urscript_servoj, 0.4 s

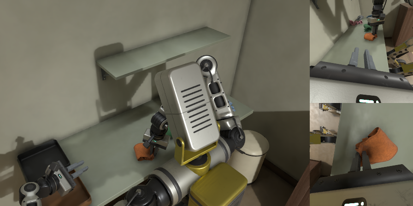R joints 140 12 -131 129 -67 41 -29, 313 -46 21, 13 7 -99, 85 50 14, 8. L joints 79 98 -82 112 164 -64 70, 353 275 141, 20 -94 -28, -91 -8 -40, 17. Torso joints 223. Base. Camera -303 468 917, 61 -52 -60, -65 -76 0
servoj([2.4429, 0.2101, -2.2878, 2.2538, -1.1680, 0.7093, -0.4977]) # right
rq_move(237) # right
servoj([1.3796, 1.7189, -1.4270, 1.9572, 2.8654, -1.1217, 1.2142]) # left
rq_move(214) # left
set_torso([0.223])
set_base([0.000, 0.000, 0.0000])

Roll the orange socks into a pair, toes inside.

servoj([2.4765, 0.2765, -2.2451, 2.2545, -1.1509, 0.7459, -0.5753]) # right
